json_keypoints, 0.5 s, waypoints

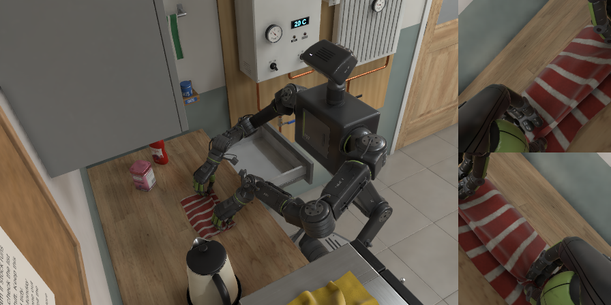R 509 -181 928, 9 3 -100, 96 28 9, 2, tips 16 42 121, 21 58 124, 4 60 124, -13 57 122, -27 60 110. L 514 6 928, 10 -2 -100, -96 25 -10, 15, tips 15 -34 123, 21 -63 125, 4 -64 125, -13 -62 122, -27 -64 109. Base. Camera 802 875 2002, -29 -73 -62, -90 43 -9
{"right": {"points": [497.9, -184.6, 1047.7, 498.3, -184.0, 927.2, 519.1, -178.0, 929.2], "thumb": [16.1, 42.4, 121.5], "index": [21.0, 58.3, 124.2], "middle": [4.2, 59.8, 124.3], "ring": [-12.8, 57.4, 121.9], "little": [-27.5, 59.6, 109.6]}, "left": {"points": [502.3, 8.2, 1047.5, 497.1, 10.2, 926.4, 530.4, 1.5, 929.8], "thumb": [15.3, -34.1, 123.0], "index": [20.7, -62.9, 125.3], "middle": [4.3, -64.4, 124.9], "ring": [-12.5, -62.2, 121.6], "little": [-27.5, -64.3, 109.3]}, "base": [0.0, 0.0, 0.000]}

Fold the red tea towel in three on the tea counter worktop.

{"right": {"points": [498.0, -184.9, 1047.7, 498.7, -184.1, 927.2, 518.7, -177.9, 929.2], "thumb": [16.4, 45.0, 121.4], "index": [21.0, 54.5, 124.1], "middle": [4.2, 57.3, 124.3], "ring": [-12.7, 55.1, 121.9], "little": [-27.5, 57.9, 109.5]}, "left": {"points": [503.2, 8.0, 1047.4, 503.7, 8.3, 926.8, 527.5, 1.7, 929.4], "thumb": [15.4, -41.7, 121.3], "index": [20.7, -57.7, 123.8], "middle": [4.3, -60.4, 123.9], "ring": [-12.6, -57.2, 121.7], "little": [-27.6, -59.3, 109.3]}, "base": [0.0, 0.3, 0.001]}
